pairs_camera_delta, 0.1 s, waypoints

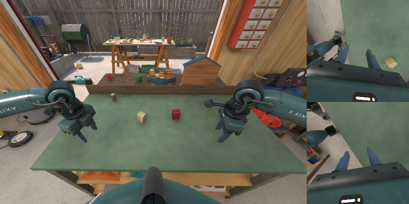R 277 131 450, 0 76 65, 27 -62 74, 53. L -271 132 453, 0 76 65, 26 -62 74, 52. Base. Head 0 40. Camera 582, 0 -77 -64

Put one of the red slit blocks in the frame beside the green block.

R: position x=-1 y=-1 z=+2 rotation rx=-0.8 ry=+0.0 rz=+0.0 grip=+11 | L: position x=+2 y=-1 z=+2 rotation rx=+0.0 ry=-0.4 rz=-0.3 grip=+12 | base forward=+0 left=-1 turn_left=+0.1 | head pan=-0.4 tilt=+0.0
